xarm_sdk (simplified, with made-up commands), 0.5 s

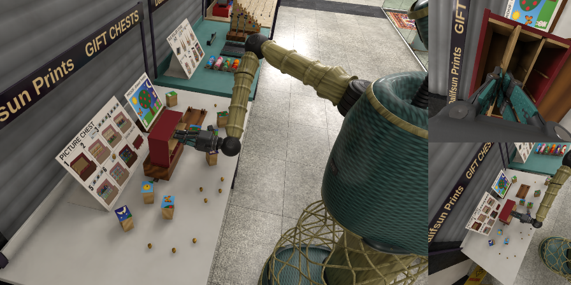R 737 -300 180, 97 -22 0, 0 0 -100, 4. Base. Camera 621 647 987, -3 -75 -66, -100 0 5
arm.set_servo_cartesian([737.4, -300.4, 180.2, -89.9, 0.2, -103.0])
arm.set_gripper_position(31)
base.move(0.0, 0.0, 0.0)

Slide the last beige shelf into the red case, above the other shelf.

arm.set_servo_cartesian([749.7, -303.5, 180.5, -89.9, 0.2, -103.0])
arm.set_gripper_position(0)
